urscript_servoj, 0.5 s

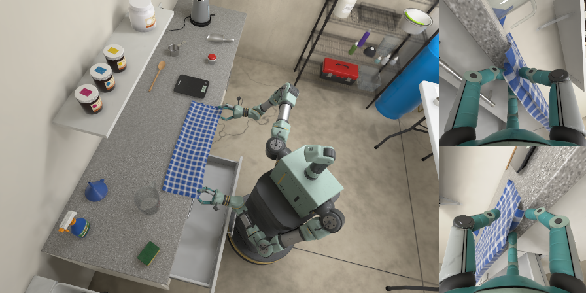R joints 75 142 -141 110 -73 -59 9, 45 -706 922, 75 -64 -17, -13 11 -98, 50, tips 0 -33 147, 29 16 147, -28 17 147. L joints 43 -5 -95 87 -40 -59 -67, 451 -293 890, 70 -71 10, -7 7 99, 17, tips 0 20 141, 13 -8 139, -13 -8 139. Torso joints 337. Camera 765 154 2348, -34 -38 -86, -84 53 10
servoj([1.3115, 2.4730, -2.4545, 1.9200, -1.2714, -1.0327, 0.1585]) # right
rq_move(165) # right
set_thumb([0.000, -0.033, 0.147]) # right
set_index([0.029, 0.016, 0.147]) # right
set_middle([-0.028, 0.017, 0.147]) # right
servoj([0.7589, -0.0923, -1.6517, 1.5136, -0.6945, -1.0220, -1.1733]) # left
rq_move(224) # left
set_thumb([0.000, 0.020, 0.141]) # left
set_index([0.013, -0.008, 0.139]) # left
set_middle([-0.013, -0.008, 0.139]) # left
set_torso([0.337])

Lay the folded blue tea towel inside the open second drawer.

servoj([1.3124, 2.4710, -2.4545, 1.9176, -1.2721, -1.0321, 0.1599]) # right
set_index([0.029, 0.017, 0.147]) # right
set_middle([-0.028, 0.017, 0.146]) # right
servoj([0.7848, -0.0799, -1.6343, 1.5682, -0.5904, -1.0329, -1.2497]) # left
rq_move(156) # left
set_thumb([0.000, 0.035, 0.148]) # left
set_index([0.030, -0.017, 0.147]) # left
set_middle([-0.030, -0.018, 0.147]) # left
